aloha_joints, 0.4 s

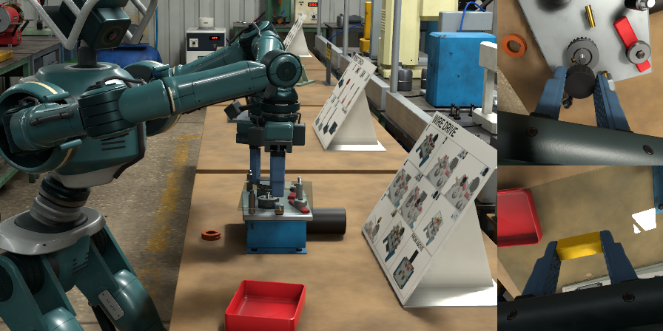R joints 105 29 -90 68 -80 102 -161, 558 -187 179, 0 0 -100, -36 93 0, 43. L joints 118 11 -109 86 -61 81 153, 452 1 137, 0 0 -100, 100 -8 0, 31. Torso joints 330. Base. Camera 1095 -1500 554, -40 89 -23, 91 41 1
[2.065, 0.189, -1.900, 1.501, -1.066, 1.408, 2.675, 0.28, 1.840, 0.499, -1.565, 1.178, -1.400, 1.787, -2.806, 0.39, 0.330, 0.000, 0.000, 0.000]

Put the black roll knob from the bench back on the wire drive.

[2.058, 0.209, -1.910, 1.524, -1.079, 1.393, 2.675, 0.00, 1.841, 0.498, -1.565, 1.178, -1.400, 1.788, -2.806, 0.30, 0.330, 0.000, 0.000, 0.000]
